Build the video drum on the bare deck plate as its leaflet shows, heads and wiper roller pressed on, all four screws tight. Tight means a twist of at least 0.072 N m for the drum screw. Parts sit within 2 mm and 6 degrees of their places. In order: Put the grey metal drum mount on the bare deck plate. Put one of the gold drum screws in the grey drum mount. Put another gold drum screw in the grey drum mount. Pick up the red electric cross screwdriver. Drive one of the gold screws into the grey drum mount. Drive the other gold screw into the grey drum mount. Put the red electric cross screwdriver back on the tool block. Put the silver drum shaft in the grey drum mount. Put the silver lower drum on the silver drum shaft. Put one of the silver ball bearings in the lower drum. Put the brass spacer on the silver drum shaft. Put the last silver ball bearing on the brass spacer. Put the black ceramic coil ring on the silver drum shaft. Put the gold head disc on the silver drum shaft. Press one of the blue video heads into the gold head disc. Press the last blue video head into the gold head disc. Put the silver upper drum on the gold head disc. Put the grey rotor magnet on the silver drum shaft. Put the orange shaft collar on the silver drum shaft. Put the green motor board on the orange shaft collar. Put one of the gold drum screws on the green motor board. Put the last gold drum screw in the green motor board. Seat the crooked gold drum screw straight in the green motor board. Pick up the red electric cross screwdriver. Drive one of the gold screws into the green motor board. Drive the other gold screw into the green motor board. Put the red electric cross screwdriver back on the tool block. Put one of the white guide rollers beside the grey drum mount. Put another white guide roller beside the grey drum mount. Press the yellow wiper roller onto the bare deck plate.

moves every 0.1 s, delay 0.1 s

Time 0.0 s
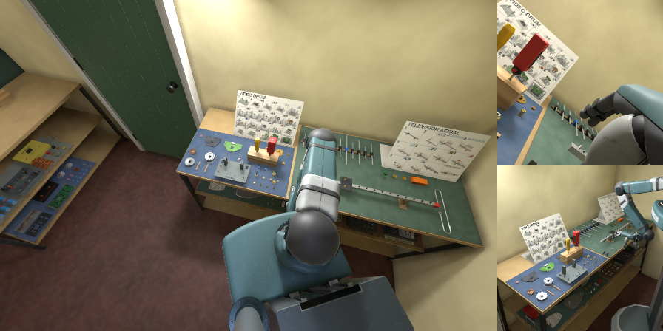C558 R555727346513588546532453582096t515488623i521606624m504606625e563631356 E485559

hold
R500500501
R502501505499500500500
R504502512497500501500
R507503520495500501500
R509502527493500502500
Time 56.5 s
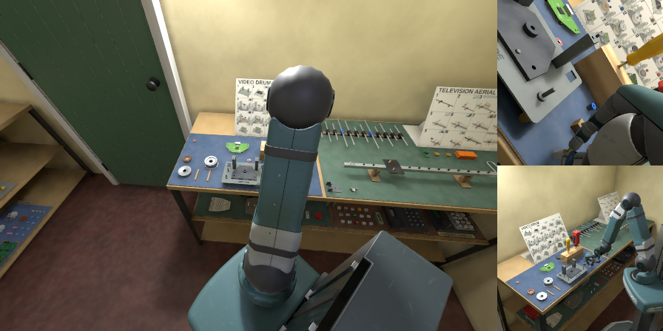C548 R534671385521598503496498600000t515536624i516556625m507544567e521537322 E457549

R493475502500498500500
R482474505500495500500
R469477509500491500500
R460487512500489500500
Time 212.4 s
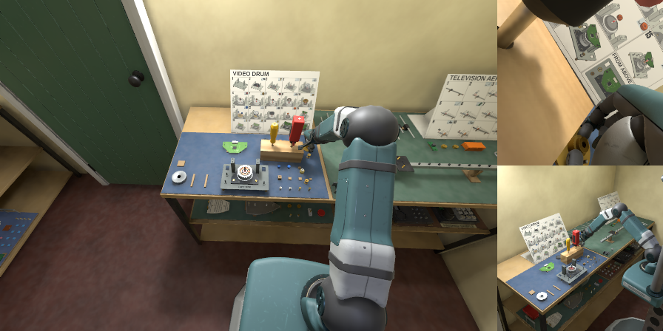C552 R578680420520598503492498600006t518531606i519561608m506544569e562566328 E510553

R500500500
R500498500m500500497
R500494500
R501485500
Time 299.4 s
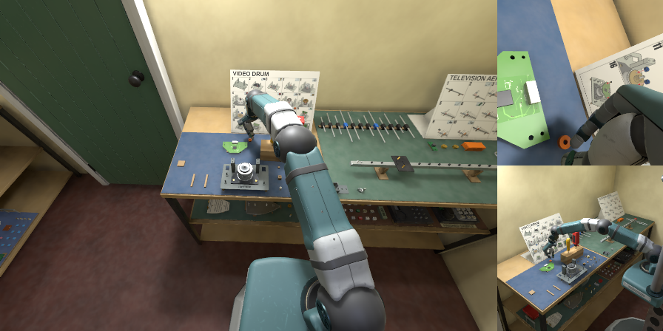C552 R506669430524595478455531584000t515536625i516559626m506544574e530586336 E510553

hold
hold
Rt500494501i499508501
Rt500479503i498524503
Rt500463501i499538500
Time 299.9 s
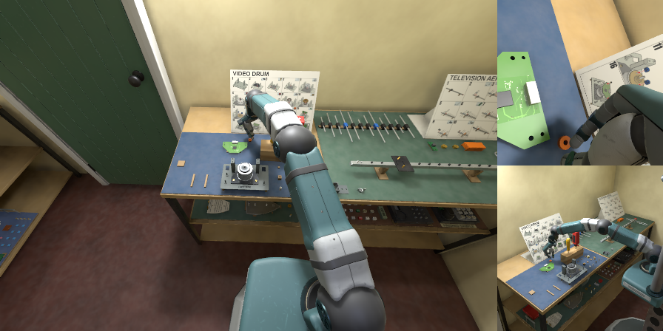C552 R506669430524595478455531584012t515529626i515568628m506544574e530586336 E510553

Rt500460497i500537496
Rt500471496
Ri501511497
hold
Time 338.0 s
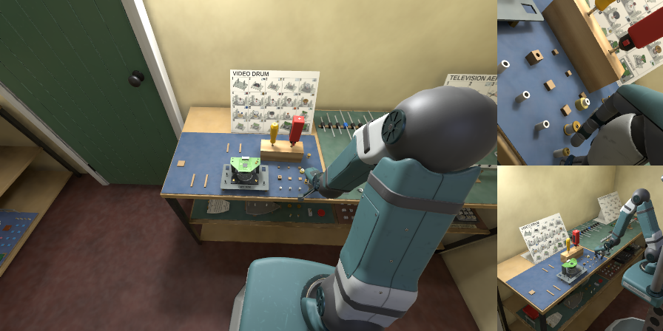C552 R566673358520598503491498600006t515532624i516562625m506543574e556538298 E510553

hold
hold
hold
Rt500503499i500497499
Rt501505499i501495499m500500497
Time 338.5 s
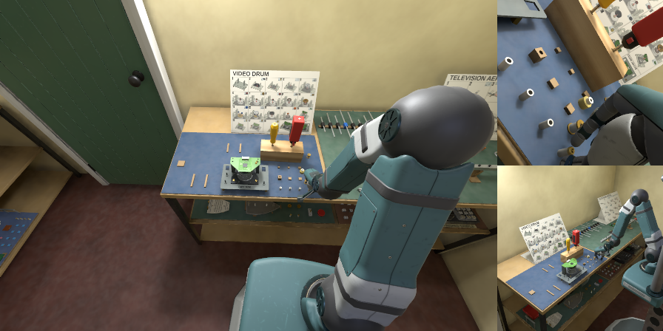C552 R566673359521598504491498600006t515532624i516562625m506543574e557539299 E510553

Rt500501500i500499500m499500500
Rt500503499i500497499m500500499
Rt500503499i500497499m500500497
Rt500499500i499500500m500500501
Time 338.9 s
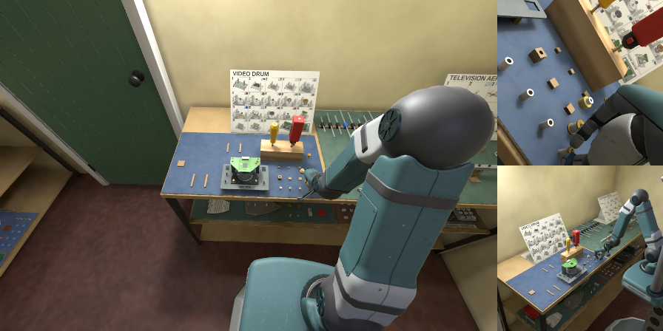C552 R566673359521598504491498600000t515536623i516558624m506543573e557539299 E510553

Rt500502500i500498500m500500499
Rm500500498
hold
Rt500503499i500497499m500500497
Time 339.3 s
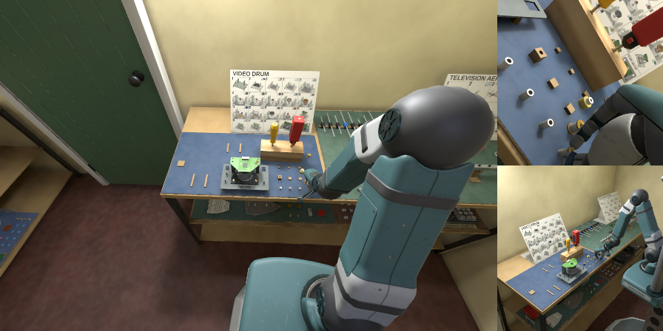C552 R566673359521598504491498600000t515536624i516557625m506544570e557539299 E510553

Rm500500497
hold
hold
hold
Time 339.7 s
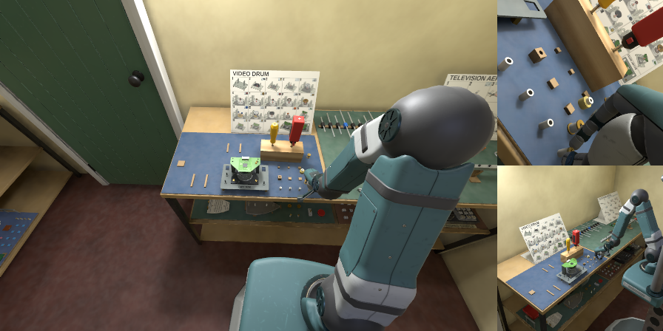C552 R566673359521598504491498600000t515537623i516557625m506544567e557539299 E510553

R500498500
R500496500
R500491500
R499485500
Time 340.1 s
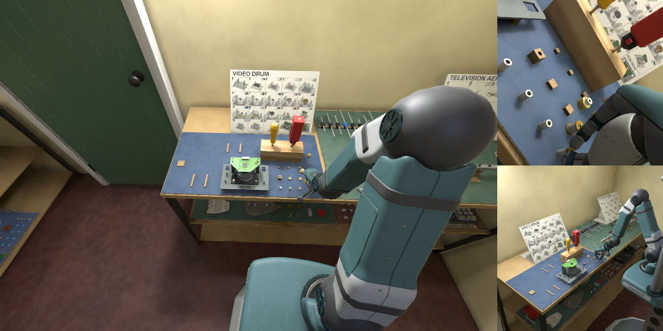C552 R566672358520598504491498600000t515537623i516557625m506544567e556538297 E510553

R493478501500498500500
R485475503500496500500
R472473507500492500500
R460473511500489500500
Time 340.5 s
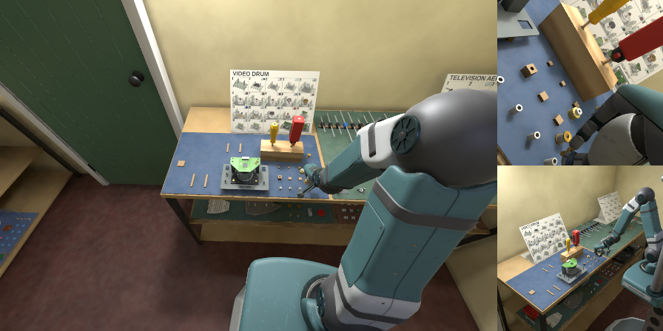C552 R562663360520598505486498599000t515537623i516557625m506544567e553533286 E510553

R453477512500487500500
R449481513500486500500
R447483513500486500500
R445485513500487501500
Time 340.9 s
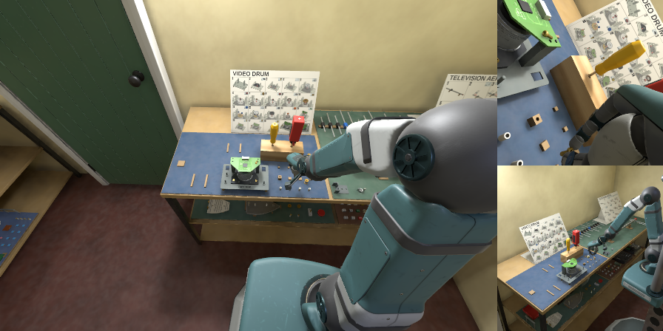C552 R542653365520598509467498594000t515537623i516557625m506544567e548531281 E510553

R444487513500487501500
R443490513500488501500
R443491513500488501500
R443492512500488501500
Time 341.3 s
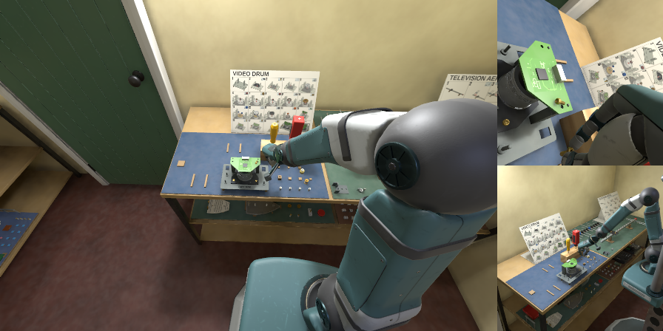C552 R520648371518598512451498587000t515537623i516557625m506544567e542532284 E510553

R443495512500489501500
R444498512500490501500
R450501511500491501500
R458504508500493500500
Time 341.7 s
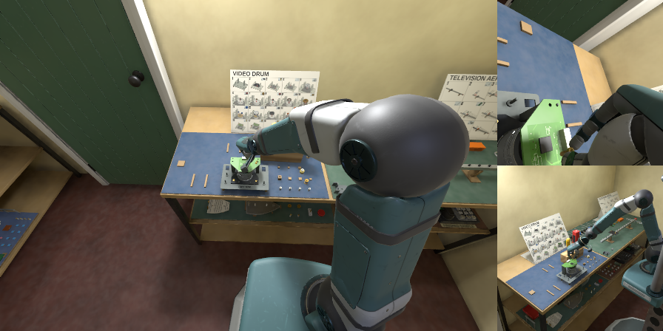C552 R498646377516598514438499578000t515537623i516557625m506544567e535536290 E510553

R470508505500495501500
R482510503
R492506501
hold
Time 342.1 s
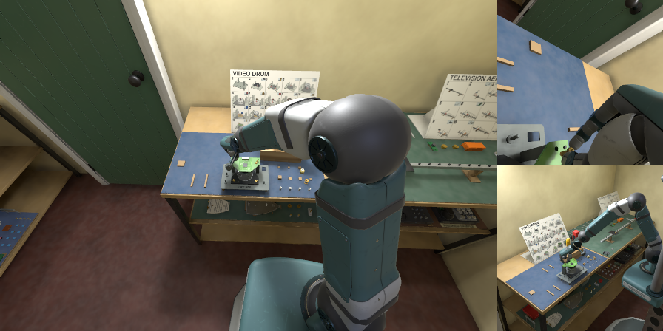C552 R487649380515598515433499575000t515537623i516557625m506544567e531538294 E510553

hold
hold
R498502500500499500500
R498503500
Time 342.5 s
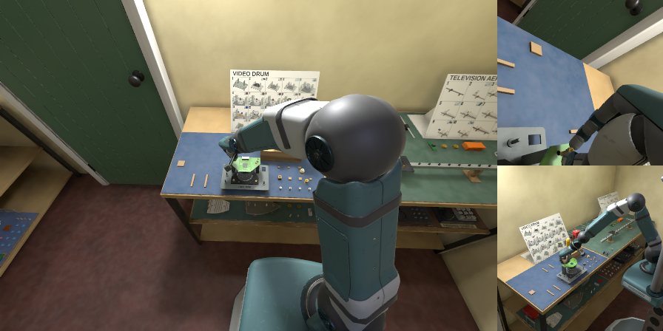C552 R487649380514598515433498575000t515537623i516557625m506544567e531538294 E510553

R499503501
R500502501
R500502500
R500503500
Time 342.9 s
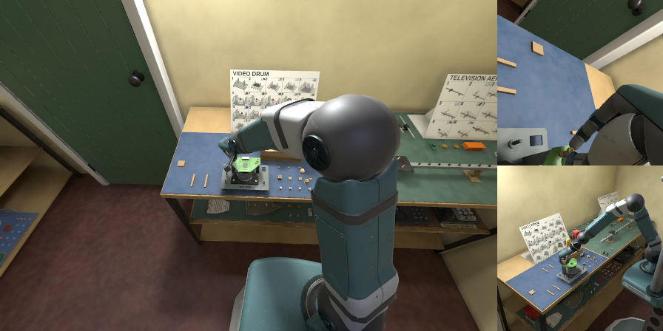C552 R486650380514598515433498574000t515537623i516557625m506544567e530539295 E510553

R500504500
R501503500t501503500m500501499
R501502499
hold
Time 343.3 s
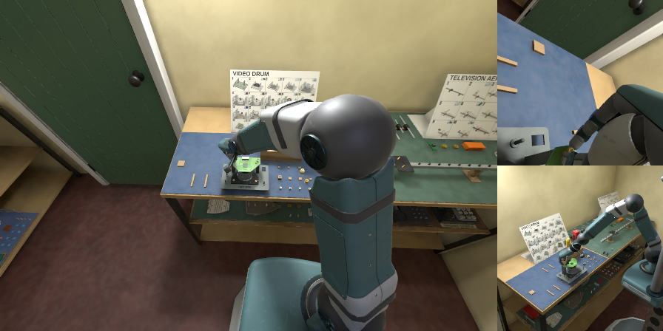C552 R486652380514598515433498574000t515536624i516557625m506544567e530539296 E510553

R499500500
hold
R500500500
Rt500501500i500499500
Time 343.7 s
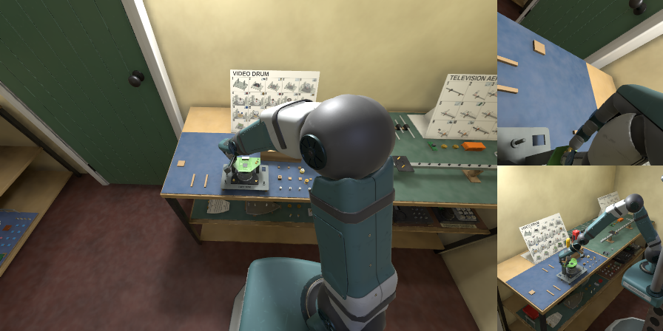C552 R486652380514598515433498574000t515537624i516557625m506545566e530539296 E510553

Rt500499500i500501500
Rt500497500i500503500
Rt500495500i499505500
Rt500493500i499507500m500500502
